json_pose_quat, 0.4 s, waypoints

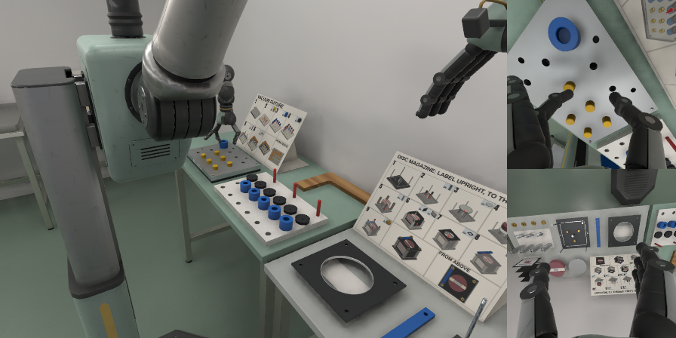R 402 -537 499, 0 0 -100, 0 100 0, 126, tips 0 -75 145, 23 74 147, 0 74 147, -23 74 147. L 515 532 83, 0 1 -100, 71 -71 -1, 55, tips 0 37 145, 23 -100 132, 0 -36 146, -23 -100 132. Base. Camera -68 -729 622, 45 77 -45, 87 -50 1
{"right": {"position": [0.402, -0.537, 0.499], "rotation": [0.001, 0.000, -1.000, 0.000], "gripper": 0.126, "thumb": [0.000, -0.075, 0.145], "index": [0.023, 0.074, 0.147], "middle": [0.000, 0.074, 0.147], "ring": [-0.023, 0.074, 0.147]}, "left": {"position": [0.515, 0.532, 0.083], "rotation": [0.006, -0.924, -0.383, -0.001], "gripper": 0.055, "thumb": [0.000, 0.037, 0.145], "index": [0.023, -0.100, 0.132], "middle": [0.000, -0.036, 0.146], "ring": [-0.023, -0.100, 0.132]}, "base": [0.000, 0.000, 0.000]}

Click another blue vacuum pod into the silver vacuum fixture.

{"left": {"position": [0.480, 0.382, 0.082], "rotation": [0.002, -0.924, -0.384, 0.001], "gripper": 0.056, "index": [0.023, -0.103, 0.128], "middle": [0.000, -0.036, 0.147], "ring": [-0.023, -0.103, 0.129]}}
